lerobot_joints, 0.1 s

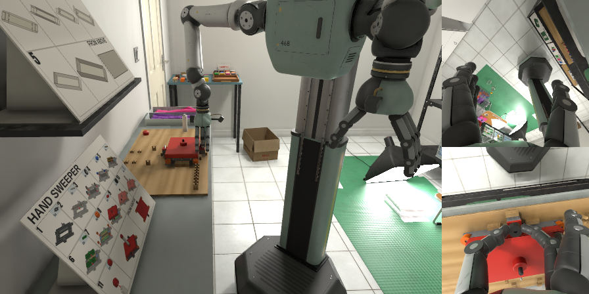R joints -9 95 -56 127 -22 -26 61, 204 -401 869, 8 8 -99, 71 69 11, 17, tips 0 -18 144, 23 87 141, 0 16 146, -23 79 144. L joints -31 133 20 119 -56 23 -125, 454 360 1159, 0 0 -100, 0 -100 0, 126, tips 0 76 145, 23 -74 147, 0 -74 147, -23 -74 147. Torso joints 885. Base. Camera 1032 502 1400, -66 -63 -41, -69 72 0
{"right_j1.pos": -9.1, "right_j2.pos": 94.8, "right_j3.pos": -56.0, "right_j4.pos": 127.1, "right_j5.pos": -22.5, "right_j6.pos": -25.6, "right_j7.pos": 60.6, "right_grip.pos": 13, "right_thumb_x.pos": 0.0, "right_thumb_y.pos": -17.8, "right_thumb_z.pos": 143.7, "right_index_x.pos": 23.0, "right_index_y.pos": 86.6, "right_index_z.pos": 141.2, "right_middle_x.pos": 0.0, "right_middle_y.pos": 16.5, "right_middle_z.pos": 146.0, "right_ring_x.pos": -23.0, "right_ring_y.pos": 79.4, "right_ring_z.pos": 144.2, "left_j1.pos": -30.8, "left_j2.pos": 133.0, "left_j3.pos": 20.3, "left_j4.pos": 118.6, "left_j5.pos": -56.3, "left_j6.pos": 22.9, "left_j7.pos": -125.0, "left_grip.pos": 100, "left_thumb_x.pos": 0.0, "left_thumb_y.pos": 75.7, "left_thumb_z.pos": 144.9, "left_index_x.pos": 23.0, "left_index_y.pos": -74.1, "left_index_z.pos": 146.5, "left_middle_x.pos": 0.0, "left_middle_y.pos": -74.1, "left_middle_z.pos": 146.5, "left_ring_x.pos": -23.0, "left_ring_y.pos": -74.1, "left_ring_z.pos": 146.5, "t1.pos": 884.7, "forward.pos": 0.0, "left.pos": 0.0, "turn_left.pos": 0.0}

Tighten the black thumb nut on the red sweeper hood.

{"right_j1.pos": -9.1, "right_j2.pos": 95.0, "right_j3.pos": -56.8, "right_j4.pos": 127.7, "right_j5.pos": -20.7, "right_j6.pos": -27.4, "right_j7.pos": 72.4, "right_grip.pos": 1, "right_thumb_x.pos": 0.0, "right_thumb_y.pos": 12.3, "right_thumb_z.pos": 127.7, "right_index_x.pos": 23.0, "right_index_y.pos": 82.5, "right_index_z.pos": 143.4, "right_middle_x.pos": 0.0, "right_middle_y.pos": -28.4, "right_middle_z.pos": 114.2, "right_ring_x.pos": -23.0, "right_ring_y.pos": 77.7, "right_ring_z.pos": 144.7, "left_j1.pos": -30.9, "left_j2.pos": 133.0, "left_j3.pos": 20.3, "left_j4.pos": 118.5, "left_j5.pos": -56.3, "left_j6.pos": 22.9, "left_j7.pos": -125.0, "left_grip.pos": 100, "left_thumb_x.pos": 0.0, "left_thumb_y.pos": 75.8, "left_thumb_z.pos": 144.9, "left_index_x.pos": 23.0, "left_index_y.pos": -74.1, "left_index_z.pos": 146.5, "left_middle_x.pos": 0.0, "left_middle_y.pos": -74.1, "left_middle_z.pos": 146.5, "left_ring_x.pos": -23.0, "left_ring_y.pos": -74.1, "left_ring_z.pos": 146.5, "t1.pos": 884.7, "forward.pos": 0.0, "left.pos": -0.2, "turn_left.pos": 0.0}
